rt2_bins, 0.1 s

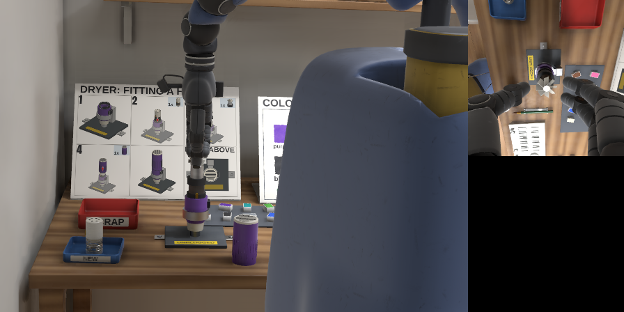R 668 129 192, 5 -2 -100, 94 -33 5, 53, tips 0 -38 176, 15 37 178, -15 37 178. Camera -844 617 584, 91 -34 -24, -34 -94 4

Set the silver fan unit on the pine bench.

0 128 128 122 128 128 128 195 128 134 128 128 122 128 128 122 128
